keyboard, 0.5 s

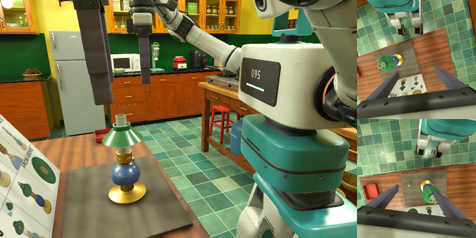R -97 93 699, 1 100 0, 13 0 -99, 121. L -120 62 377, 3 100 9, 24 8 -97, 120. Base. Camera 435, 0 31 95, 100 1 0

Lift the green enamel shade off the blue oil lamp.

R> a47 f38 s88 x53 L> d12 f38 w25 i11 q16 l5
